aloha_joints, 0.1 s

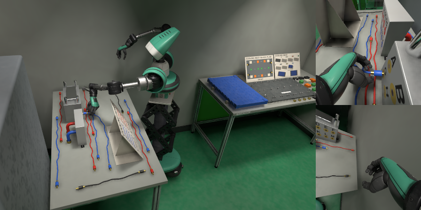R joints -1 131 27 128 103 -55 58, 415 -201 1204, 0 0 -100, 100 0 0, 28, tips 15 25 124, 21 68 125, 4 68 126, -12 69 122, -28 71 109. L joints 89 32 -112 73 -107 99 20, 533 312 907, 40 32 -86, 80 -58 16, 24, tips 15 -27 124, 24 -66 126, 7 -66 125, -10 -40 59, -22 -41 54. Torso joints 321. Base. Camera -251 1761 2093, 12 -82 -56, -98 -20 8
[1.557, 0.562, -1.951, 1.278, -1.861, 1.731, 0.350, 0.25, 0.015, -0.027, 0.124, 0.024, -0.066, 0.126, 0.007, -0.066, 0.125, -0.010, -0.040, 0.059, -0.022, -0.041, 0.054, -0.018, 2.285, 0.463, 2.240, 1.793, -0.967, 1.012, 0.29, 0.015, 0.025, 0.124, 0.021, 0.068, 0.125, 0.004, 0.068, 0.126, -0.012, 0.069, 0.122, -0.028, 0.071, 0.109, 0.321, 0.000, 0.000, 0.000]

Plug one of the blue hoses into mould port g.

[1.555, 0.559, -1.952, 1.275, -1.860, 1.734, 0.351, 0.25, 0.015, -0.027, 0.124, 0.024, -0.066, 0.125, 0.006, -0.066, 0.125, -0.010, -0.041, 0.062, -0.021, -0.038, 0.058, -0.019, 2.286, 0.463, 2.240, 1.792, -0.967, 1.012, 0.29, 0.015, 0.025, 0.125, 0.021, 0.068, 0.125, 0.004, 0.068, 0.126, -0.012, 0.069, 0.122, -0.028, 0.071, 0.109, 0.321, 0.000, 0.000, 0.000]
